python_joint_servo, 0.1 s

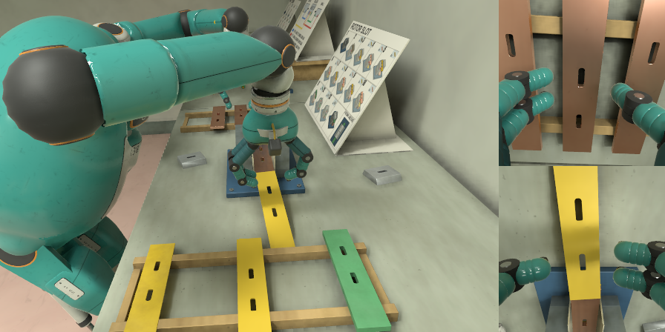R joints 73 100 -42 119 -71 81 44, 419 -325 73, 1 17 -98, -100 6 -1, 48, tips 0 -33 130, 12 32 131, -12 32 131. L joints 95 75 -58 121 -84 94 -117, 431 208 63, 0 0 -100, -99 11 0, 49, tips 0 34 145, 12 -32 147, -12 -32 147. Torso joints 402. Base. Camera 305 -941 401, 11 90 -43, 99 -15 -5
right.servo_j([1.270, 1.751, -0.739, 2.074, -1.248, 1.414, 0.767])
right.gripper.move(0.048)
right.move_thumb(0.000, -0.033, 0.130)
right.move_index(0.012, 0.032, 0.131)
right.move_middle(-0.012, 0.032, 0.131)
left.servo_j([1.658, 1.312, -1.007, 2.118, -1.458, 1.645, -2.046])
left.gripper.move(0.049)
left.move_thumb(0.000, 0.034, 0.145)
left.move_index(0.012, -0.032, 0.147)
left.move_middle(-0.012, -0.032, 0.147)
torso.move(0.402)
base.move(0.000, 0.000, 0.000)

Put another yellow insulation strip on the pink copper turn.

right.servo_j([1.244, 1.776, -0.742, 2.067, -1.234, 1.377, 0.727])
right.move_thumb(0.000, -0.033, 0.129)
right.move_middle(-0.012, 0.032, 0.130)
